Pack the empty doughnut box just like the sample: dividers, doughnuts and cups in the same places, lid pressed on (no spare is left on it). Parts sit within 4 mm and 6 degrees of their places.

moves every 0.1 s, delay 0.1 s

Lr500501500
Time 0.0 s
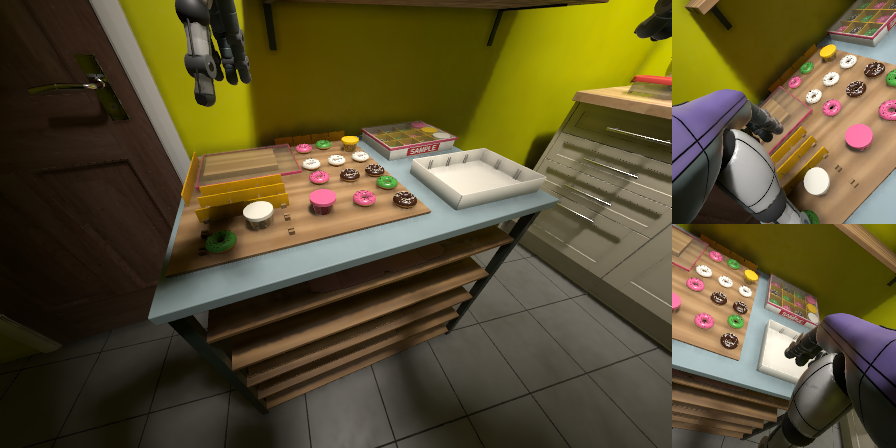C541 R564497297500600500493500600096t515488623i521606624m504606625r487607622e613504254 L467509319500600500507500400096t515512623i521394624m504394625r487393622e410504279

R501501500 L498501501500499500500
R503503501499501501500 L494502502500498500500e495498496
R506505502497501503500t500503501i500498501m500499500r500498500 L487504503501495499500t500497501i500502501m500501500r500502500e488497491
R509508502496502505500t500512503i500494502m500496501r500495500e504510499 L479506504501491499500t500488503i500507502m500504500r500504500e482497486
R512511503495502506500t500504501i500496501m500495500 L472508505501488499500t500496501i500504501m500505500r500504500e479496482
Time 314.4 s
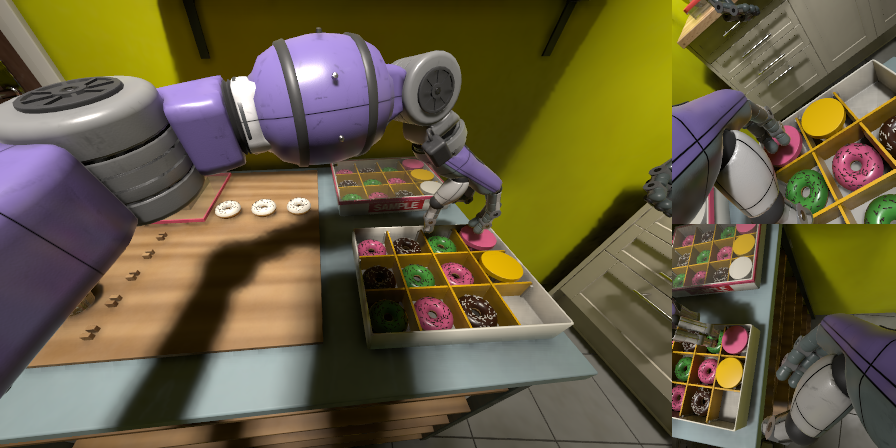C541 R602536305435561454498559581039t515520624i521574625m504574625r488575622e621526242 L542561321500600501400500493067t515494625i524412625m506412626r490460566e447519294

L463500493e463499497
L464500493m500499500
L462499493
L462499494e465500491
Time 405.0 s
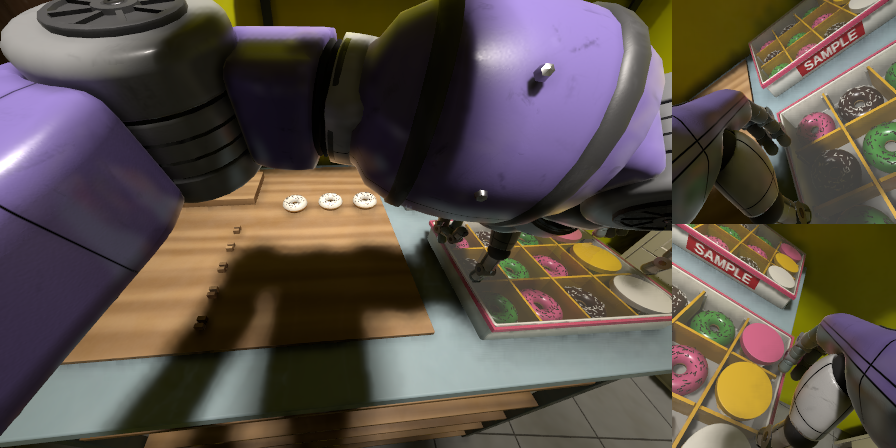C541 R610562310500600500502500600060t516510625i521584626m504584625r487585622e622522212 L542562306500600500515500401060t515490624i524416625m506415625r490460566e471508288

R509502500 L491502499
R507505500 L493504500
R505506500499501500500 L496506500
R503505500 L498505500
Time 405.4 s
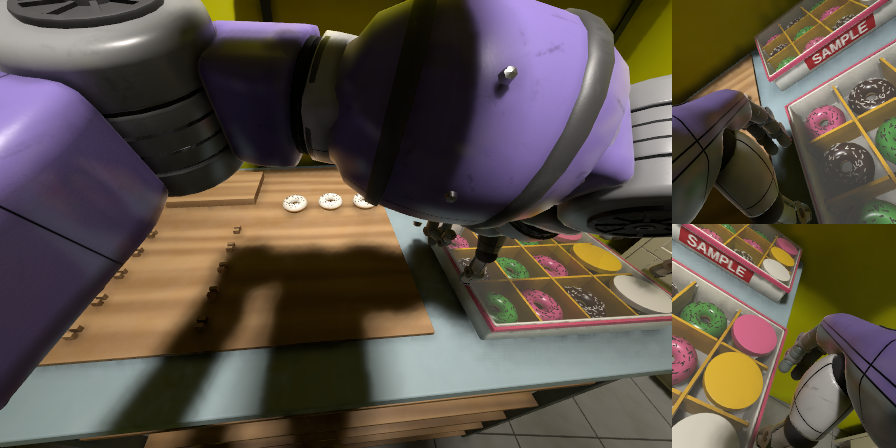C541 R613564309500600499503501600060t516510625i521584626m504585625r487585622e622522212 L539563306500600500516500401060t515490624i524416625m506415625r490460566e468508289

R501503500500500500500 L500504500
hold
R500501500
hold
hold
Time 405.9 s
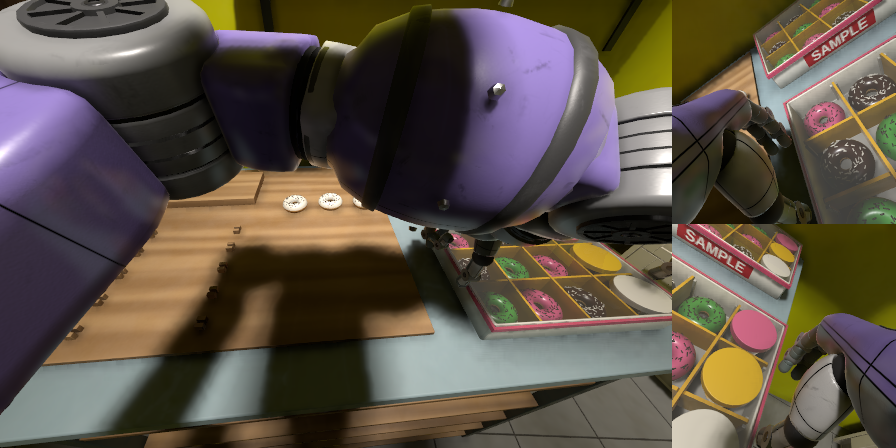C541 R613565309500600499503501600060t515510625i521584626m504585625r487585622e622522212 L539564306500600500516500401060t515490624i524416625m506415625r490460566e468508289

L500501500
R500501501 L500502500499499500500
R500502501 L499503500
R500504501 L499504500
R500504501 L500505500
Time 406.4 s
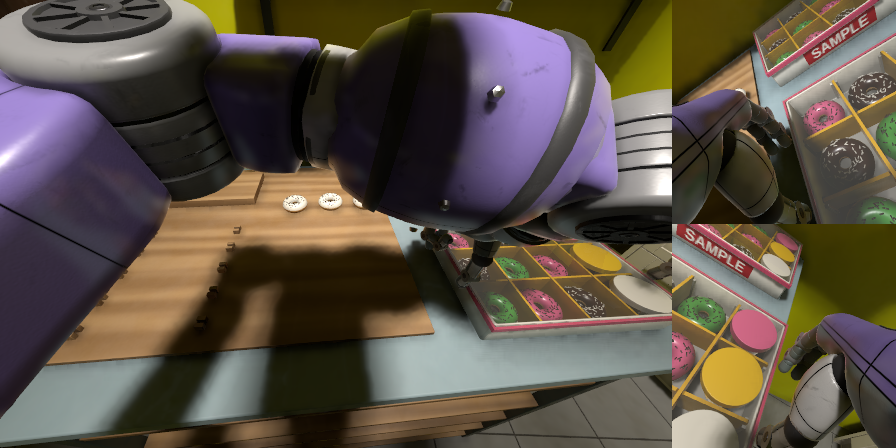C541 R613565310500600499503501600060t515510625i521584626m504585625r487585622e622522212 L539565306500600499517499401060t515490624i524416625m506415625r490460566e468509289

R500504501501501500500 L500504500501499500500
L500503500
R500501500
hold
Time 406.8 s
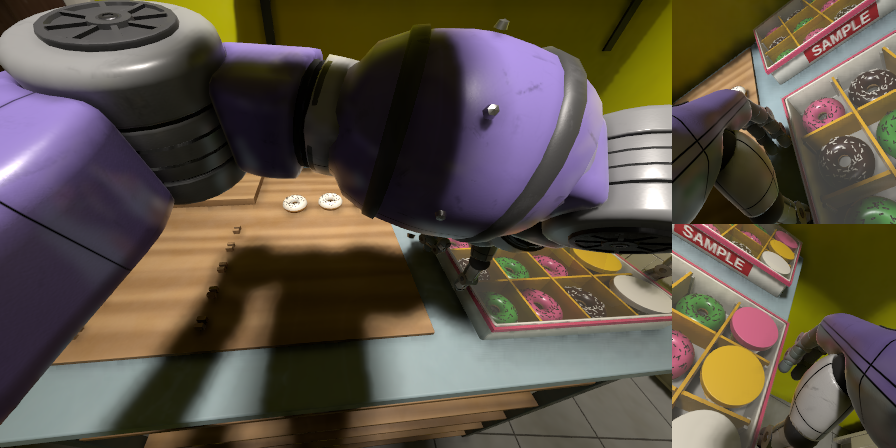C541 R613567310500600500504500600060t515510625i521584626m504585625r487585622e622522212 L539567306500600500518500402060t515490624i524416625m506415625r490460566e469510289

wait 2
R498500499 L501501500
R497500499 L503501500
R497500500 L504500500
R496500500 L503500500
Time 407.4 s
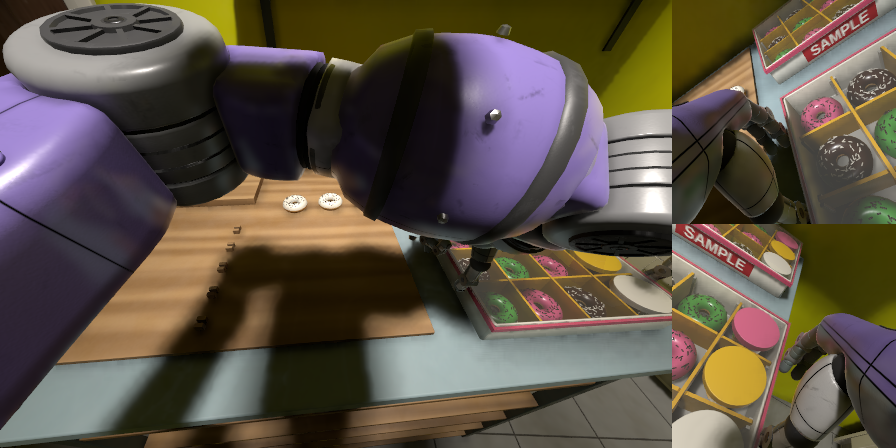C541 R612567310500600500504500600059t514510624i521584626m504585625r487585622e622522212 L540567306500600500518500402060t515490624i524416625m506415625r490460566e470510289

Rt502499500 L503500500
R497500500
R497500500t504499500
Rt505499500 L502500500t503501500
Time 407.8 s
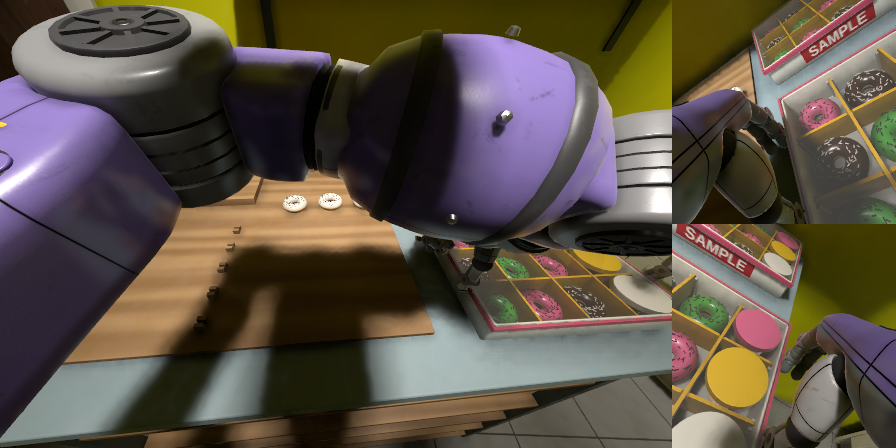C541 R612567310500600500504500600059t512510624i520584626m504585625r487585622e622522212 L540567306500600500518500402060t513490624i523416625m506415625r490460566e470510289

R497500500 L503500500t504501500
R496500500t506498500i501500499
Lt505501500i502500500
Rt507498500
Rt508498500 Lt506501500
hold
Rt509498501i502501501 Lt507501501
Li503499501
Rt510498501 Lt508501501
Rt510498500i502500500 Li503499500
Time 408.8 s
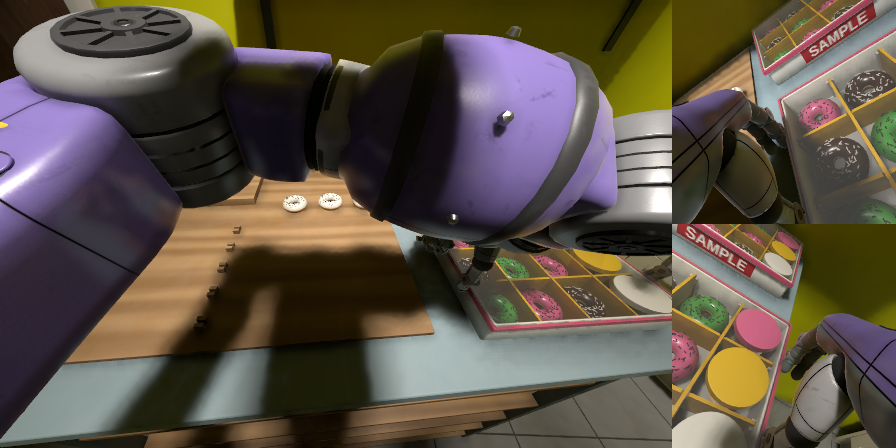C541 R612566310500600500504500600060t513510624i521584625m504585625r487585622e622522212 L540567306500600500518500402061t514491625i524416626m506415625r490460566e470510289

Rt511498500 Lt507501500i502498500
L503499500t503494500i500501500m500503500r500500499
Rt511498500 Lt502486499i500505500m500507499r500500497
R496499500t511498500 Lt503484498i500507499m500508498
L503499499t504491499m500504499r500500497
Lt504499500i501505500m501499501r500500497
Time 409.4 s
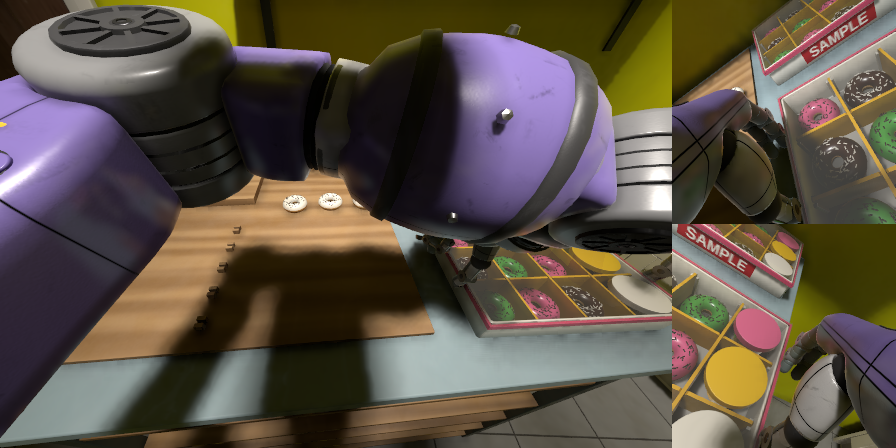C541 R612566310500600500504500600060t515509624i521584625m504585625r487585622e622522212 L540567306500600500518500402047t512481624i522416625m506422624r490460563e470510289

Lt503503501i501503500m501496501
Lt503504501i501502500m500496501r500500497
Ri501501500 Lt504504500m500497500r500499498
Lt504504500i502501500m500498500r500499500
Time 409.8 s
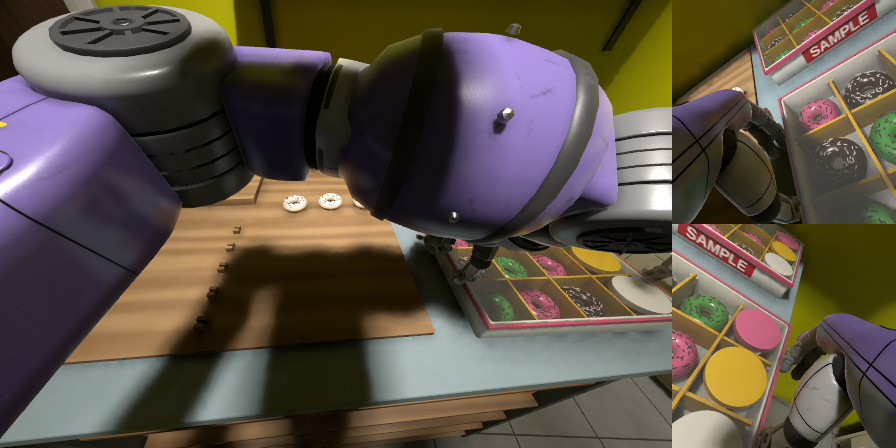C541 R612566310500600500504500600060t515509624i522584625m504585625r487585622e622522212 L540567306500600499519500402051t511483624i522416625m506419625r490459560e470510289

Lt504504500
Lt504504501m500499500r500500503
Rt509500500 Lt504505501
Ri500502500 Lm500499500r500501503
hold
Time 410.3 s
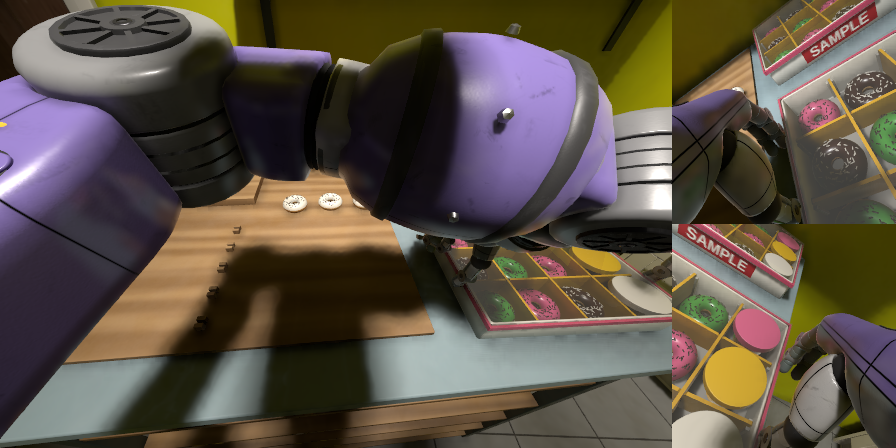C541 R612566310500600500503500600060t515509624i521584625m504585625r487585622e622522212 L540567306500600499519500402054t511485624i522416625m506417625r490459562e470510289

L504498499500501500500i502500500
Lr500500501
hold
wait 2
Lt504504500
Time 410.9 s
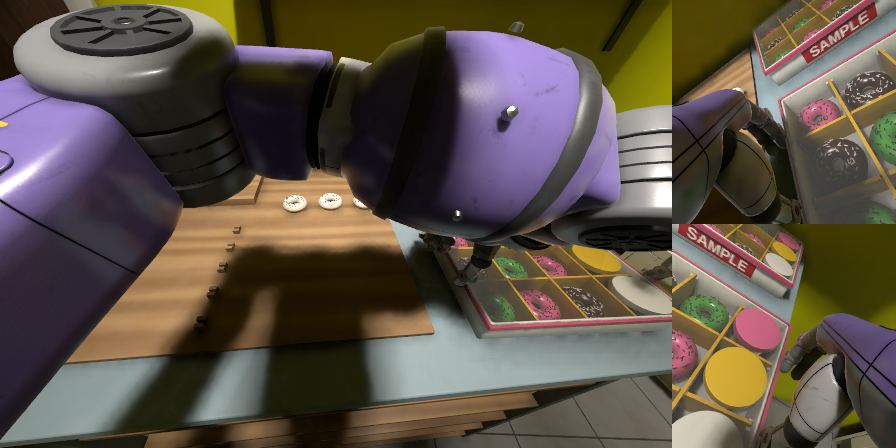C541 R612566310500600500503500600060t515509624i521584625m504585625r487585622e622522211 L540567306499600499519499402055t511486624i522416625m506416625r490460565e470510289

Rt509501500 Lr500500501
hold
R496498500
hold
R497499501 L503498498
hold
L504498499
R496499500 L504498499
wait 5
R497499501t510501500i501501500 L503499499
R497500501
L503500498
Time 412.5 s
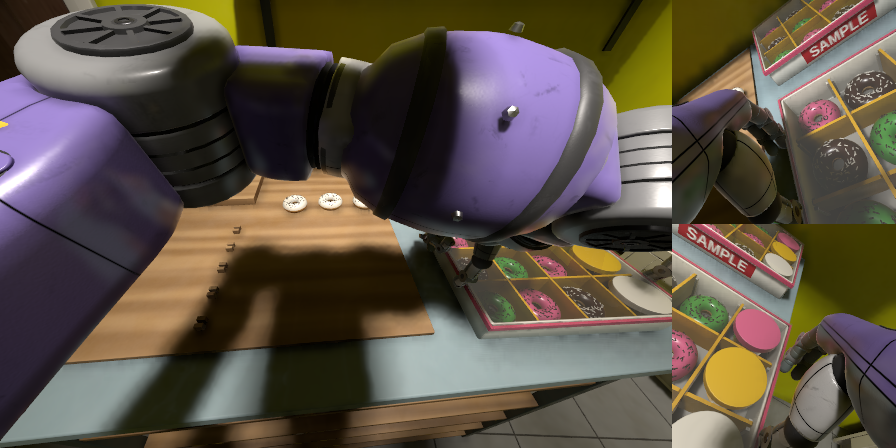C541 R612566310500600500503500600060t515509624i521584625m504585625r487585622e622522212 L540567306499600499518500402055t511486624i522416625m506416625r490460565e470510289

R497500500
hold
L503499499
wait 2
R498500501 L501500499
R500500501 L499500499
R502500501 L498500499
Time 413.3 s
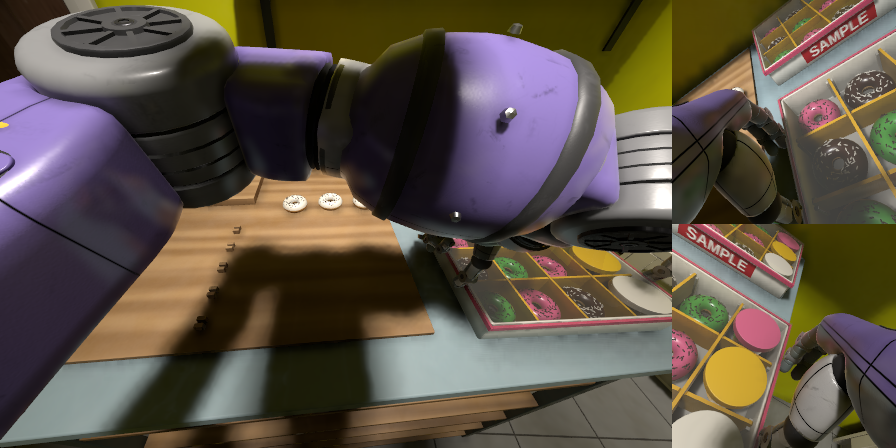C541 R612567310500600500503500600060t516509624i521585625m504585625r487585622e622522212 L540567306499600499518500402056t512487624i523416625m506416625r490460565e470510289

R503500501 L496500499
R504500501t506501500i499499500 L494499499
R505500501t503502500 L493499499
R504500500t500502500 Lt500502500m500499500r500500501
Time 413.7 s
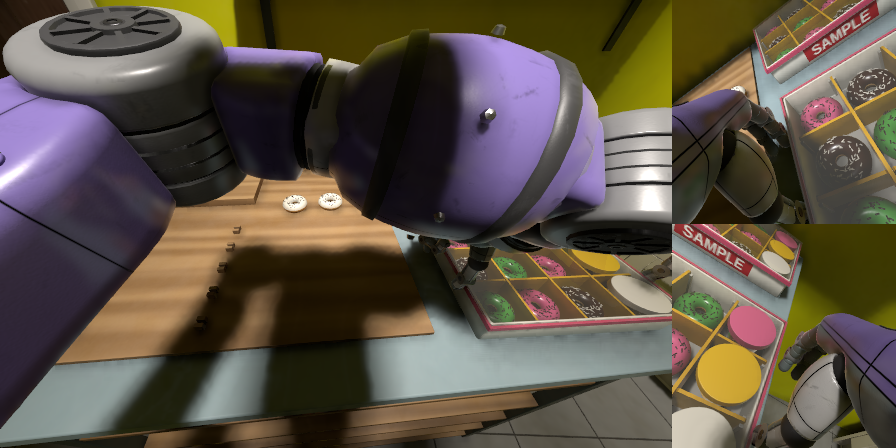C541 R614567310500600500503500600061t522509624i521585625m504585625r487585622e622522212 L538567306500600499518500402058t515489624i524416625m506416625r490460565e468510290

Rt496501500
Rt493499500
Rt494499500
Li500499500
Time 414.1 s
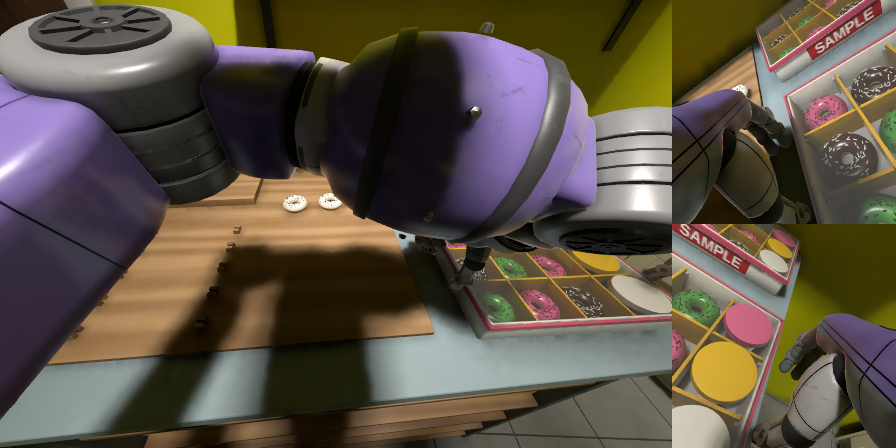C541 R614567310500600500504500600060t518510624i521584625m504585625r487585622e622522212 L537567306500600499518500402060t515491624i524416625m506416625r490460566e467510290

L499498500
R501498500t499499500i500501500r500501500 L498495500t500502500i500498500m500498500
R501496500 L496488500
R501494500t500498500m500501500r500502500 L494482500t500503500i500498500m500497500
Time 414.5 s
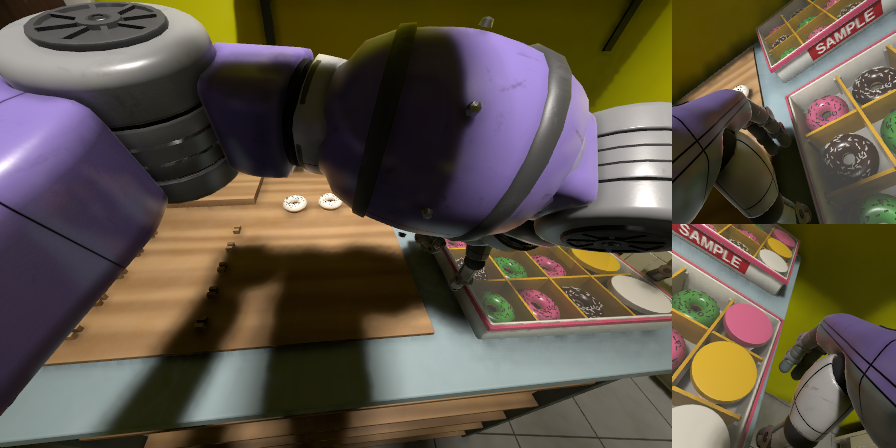C541 R615566310500600500504500600060t515509624i521585625m504585625r487585622e622521212 L537565306500600499518500402062t515492624i524414625m506415625r490460566e466509290

R502493500i500501500r500501500 L489478501t500504500i500496500m500496500e488485498
R502491500t500498500i500502500m500502500r500502500 L485477502t500502500i500498500m500498500
R502490500r500501500 L478481506500501500500t501503500i500497500m500497500
R502490500t500498500i500502500m500502500r500502500 L474487509500503500500
